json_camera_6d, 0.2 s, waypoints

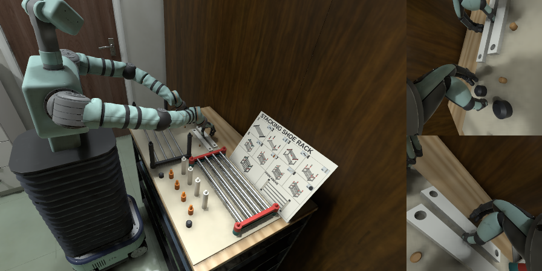R 24 -2 1274, -7 80 60, 88 -24 42, 36, tips 12 15 104, 20 63 105, 5 63 105. L -90 -94 1377, -6 60 80, -100 -7 -2, 43, tips 12 -11 104, 20 -67 105, 6 -67 105. Base. Camera 783, 7 -80 -60
{"right": {"position": [0.024, -0.002, 1.274], "rotation": [-0.477, -0.553, 0.683, 0.876, -0.240, 0.418], "gripper": 0.036, "thumb": [0.012, 0.015, 0.104], "index": [0.020, 0.063, 0.105], "middle": [0.005, 0.063, 0.105]}, "left": {"position": [-0.090, -0.094, 1.377], "rotation": [-0.041, 0.795, -0.606, -0.997, -0.069, -0.022], "gripper": 0.043, "thumb": [0.012, -0.011, 0.104], "index": [0.020, -0.067, 0.105], "middle": [0.006, -0.067, 0.105]}, "base": [0.000, 0.000, 0.000]}

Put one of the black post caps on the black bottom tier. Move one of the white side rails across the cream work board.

{"right": {"position": [0.023, 0.000, 1.276], "rotation": [-0.470, -0.552, 0.689, 0.880, -0.229, 0.417], "gripper": 0.024, "thumb": [0.012, 0.023, 0.105], "index": [0.020, 0.055, 0.105], "middle": [0.006, 0.055, 0.105]}, "left": {"position": [-0.090, -0.093, 1.380], "rotation": [-0.050, 0.794, -0.606, -0.997, -0.075, -0.015], "gripper": 0.030, "thumb": [0.012, -0.019, 0.105], "index": [0.020, -0.058, 0.105], "middle": [0.006, -0.059, 0.105]}, "base": [0.000, 0.000, 0.000]}
